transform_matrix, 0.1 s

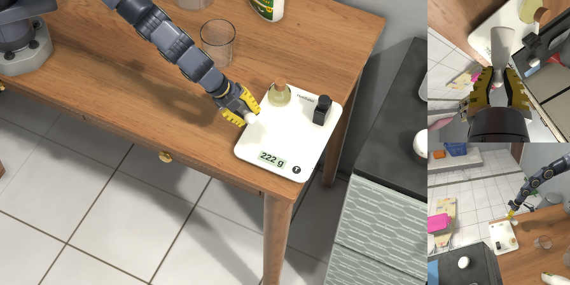R 447 415 147, 15 48 -86, -19 87 46, 14. Camera 1203 147 1288, -52 14 -84, 30 95 -3
matrix: -0.971 -0.188 0.146 0.447 -0.096 0.870 0.483 0.415 -0.218 0.455 -0.863 0.147; gripper: 0.014

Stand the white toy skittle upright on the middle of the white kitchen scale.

matrix: -0.925 -0.324 0.199 0.449 -0.173 0.824 0.539 0.426 -0.338 0.464 -0.819 0.153; gripper: 0.007
